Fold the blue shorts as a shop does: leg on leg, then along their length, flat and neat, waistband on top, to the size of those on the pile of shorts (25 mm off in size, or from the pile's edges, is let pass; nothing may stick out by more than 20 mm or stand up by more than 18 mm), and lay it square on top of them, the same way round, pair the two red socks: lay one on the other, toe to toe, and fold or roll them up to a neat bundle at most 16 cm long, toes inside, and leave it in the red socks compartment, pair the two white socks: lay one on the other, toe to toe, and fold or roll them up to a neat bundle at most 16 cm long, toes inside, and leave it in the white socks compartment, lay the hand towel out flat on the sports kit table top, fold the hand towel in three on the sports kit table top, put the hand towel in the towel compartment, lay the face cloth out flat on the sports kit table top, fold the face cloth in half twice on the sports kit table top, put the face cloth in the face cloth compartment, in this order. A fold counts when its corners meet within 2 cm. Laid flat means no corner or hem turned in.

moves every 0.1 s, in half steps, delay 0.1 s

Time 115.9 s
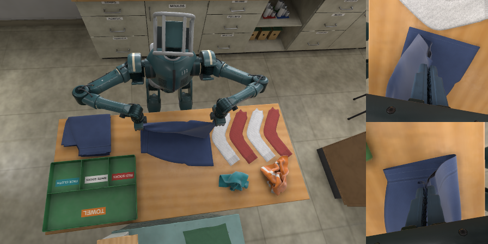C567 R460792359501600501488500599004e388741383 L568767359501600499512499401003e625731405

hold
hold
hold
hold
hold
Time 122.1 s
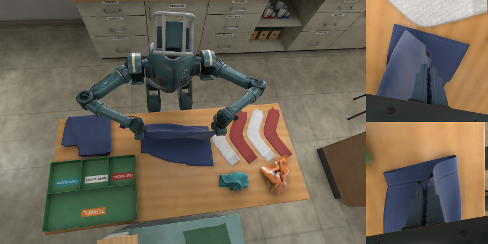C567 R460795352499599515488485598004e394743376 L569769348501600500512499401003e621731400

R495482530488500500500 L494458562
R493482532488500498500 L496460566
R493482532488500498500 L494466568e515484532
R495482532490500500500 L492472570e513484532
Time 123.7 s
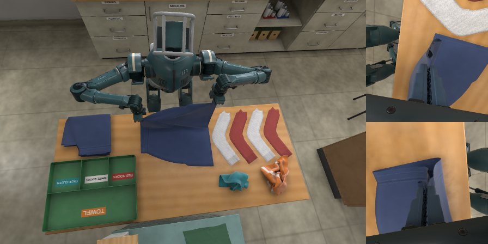C567 R459787370500600500488500599004e385740387 L566756386501600499512499401003e630726417

hold
hold
R500500500498500500500
hold
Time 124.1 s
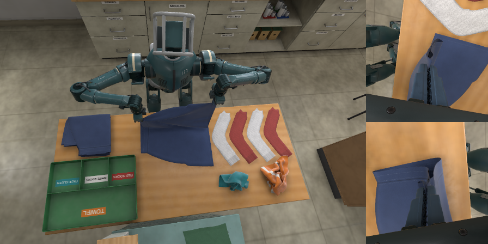C567 R459787370500600500488500599004e385740387 L566757386501600499512499401003e630726417

hold
hold
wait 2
R505510452516500500500e521500475 L508520412506500502500e483504462
R512522402532498503500e545504445 L514542324510500502500e460510415
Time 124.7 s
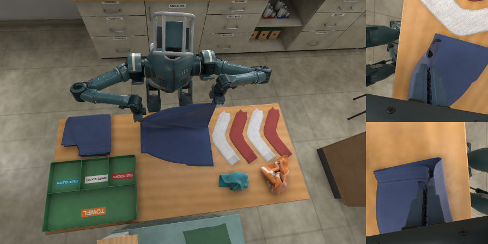C567 R459787370500600500488500599004e385740387 L566757384501600499511499401003e630726417

R515538388538498503500 L517568296514500500500e448520399
R512548416532500503500 L514582330512500500500e446526409
R510550438528500505500 L510588358508500500500e442532417
R511552440530500505500 L507592362508500500500e432534418
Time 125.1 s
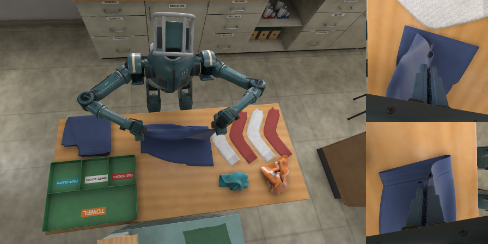C567 R461795350498597526488474596004e396742375 L569771346499600510512510401003e620730399

R511558442530500505500 L507600370508500500500
R507564454528500503500 L509612398506500500500
R503568466524500503500 L508620426506500500500
R501570470524498503500 L508626436506500502500
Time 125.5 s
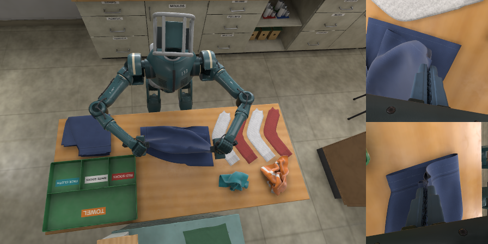C567 R463808339496589546489454588004e409749365 L570793323499599517512517402003e605739383

R501570470522498503500 L505630440506500502500
R503564478518500502500 L501630456506500500500
R502552488512500502500 L499614472
R500528494506500502500 L498566488
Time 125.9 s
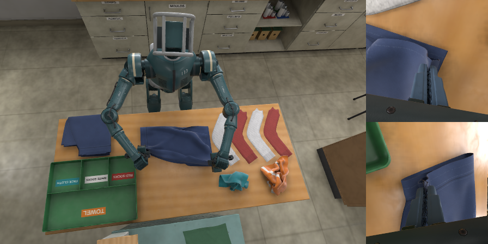C567 R463822333494580559490440580004e422758360 L571820312498597522512523403003e589753374

L498520496
hold
hold
R500500500
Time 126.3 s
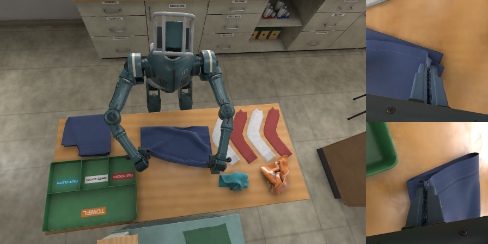C567 R463824333493580560490439579004e425760359 L571825311498598522512522403003e584758372

hold
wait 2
R500500500502500500532 L500500500500500500533
hold
R500500500500500500500
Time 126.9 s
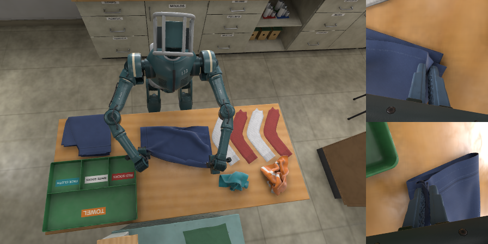C567 R463824333493579561490439579014e425760359 L571825311498598522512522403011e584758373

hold
R500500500
hold
hold
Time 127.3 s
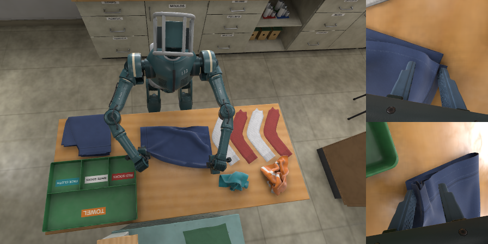C567 R463824333493579560490439579036e425760359 L571825311498598522512522403036e584758373

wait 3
R502488492492500500500 L502482500498506502500
R504474484484500498500 L502466500494512502500
R502464484480500498500 L502458502492518502500
R502466490478500497500 L500460504492522502500
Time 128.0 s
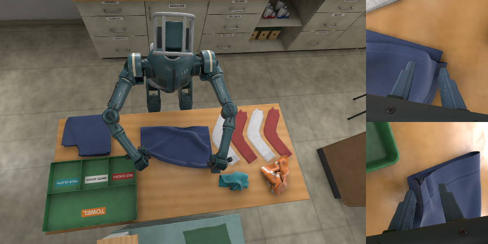C567 R464821331494584554489445583036e423758359 L571820311498598519506519402036e587756373

R502472496480500498500 L498468508492526502500
R500478500484500498500 L498474514492530502500
R500482504488500498500 L495480522494532504500
R498484506488500498500 L495482528494530504500
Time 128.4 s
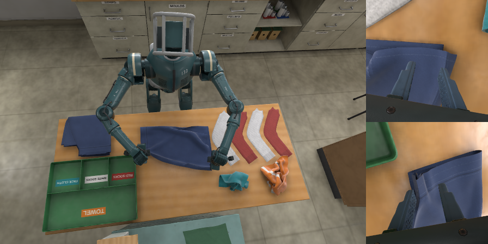C567 R464815330495590544489456589036e417753361 L571814313500599514489514402036e595751376

R498486508486500500500 L495484536494530502500
R496488510486500500500 L495484538494530502500
R496488510488500498500 L495486540494530502500
R498488510488500498500 L495488542494530502500
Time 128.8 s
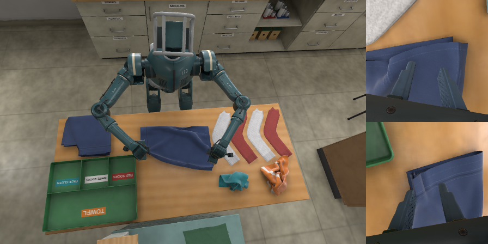C567 R463812332496594533488466593036e411751364 L569810321501600508464508407036e604748381

R498488510486500498500 L495490542494530502500
R498490508486500498500 L493490542494530504500
R496490506486500498500 L493492540494530504500e531488529
R498490506488500498500e478488513 L495494538494532502500
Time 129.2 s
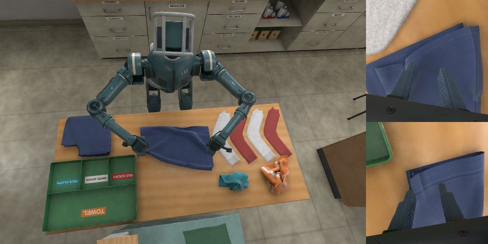C567 R463810333497597525488475596036e406749367 L568808329501600503446503416036e612747388

R498490508490500498500e484484512 L495498534496532502500
R498492508490500500500 L495498532498530502500
R496492508492500500500 L493502530500530500500
R494490508494500500500 L493502530500530500500
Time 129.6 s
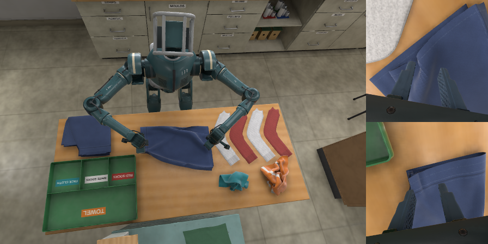C567 R462808335498599516488484598036e402747370 L567808337500600500427499432036e617745393

R496490508496500500500 L493502530500532500500
R496492506496502500500 L495502530500532500500
R498492506494500498500 L495502528500530500500
R498492508494500498500 L495504528502530500500
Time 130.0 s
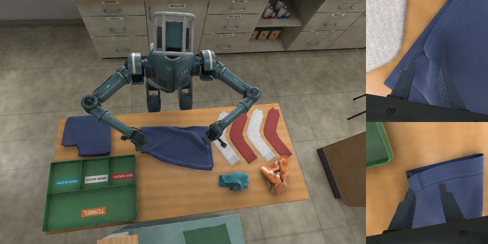C567 R461806336499599513488487598036e399746372 L566808343500600499414499449036e620745395

R496490510494500500500 L495504528502530500500
R496490508496500500500 L495506530500532500500
R498492508496500500500 L495506530500532500500
R498492508496500500500 L495506528500530500500
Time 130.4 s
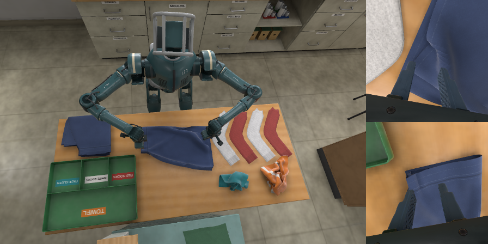C567 R461804338500600508488492599036e397745374 L564809350500600500404499472036e622746398

R496490508494500500500 L495506528500530500500
R496492508494500500500 L495508528500532500500
R498494508494500500500 L495510526502532502500
R498494508496500498500 L495512526502530502500
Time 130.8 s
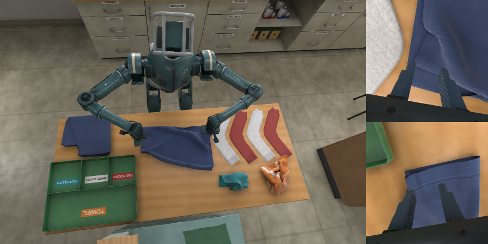C567 R460802340500600504488496599036e395744375 L563810356499600500400499495036e624747400

R498494506496500498500 L497512524500528500500
R498494506496500500500 L499510524500524500500
R498496504496500500500 L500510520500520500500
L500508514500514500500
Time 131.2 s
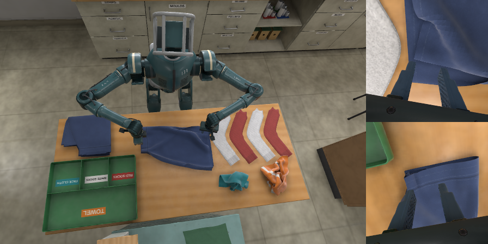C567 R460801341500600501488499599036e393744377 L563813361499600500401499515036e625748402

R500500502 L498506508500508500500
hold
hold
hold
L500510498500500500504
